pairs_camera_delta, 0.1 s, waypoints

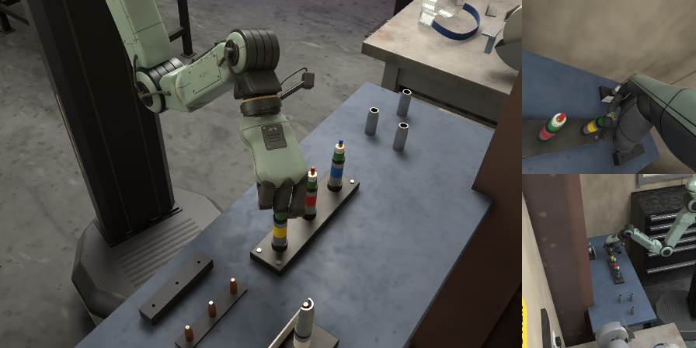R 34 58 853, -4 77 63, 32 61 -72, 2, tips 23 40 128, 25 68 129, 8 54 76, -13 52 68. Base. Camera 767, 0 -71 -70

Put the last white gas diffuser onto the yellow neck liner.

position x=+2 y=+1 z=+4 rotation rx=+0.3 ry=+0.0 rz=+0.0 grip=-2 thumb thumb_x=+0 thumb_y=+2 thumb_z=+0 index index_x=+0 index_y=-1 index_z=+0 middle middle_x=+0 middle_y=-1 middle_z=+2 ring ring_x=+0 ring_y=-1 ring_z=+1 | base forward=+0 left=+0 turn_left=+0.0
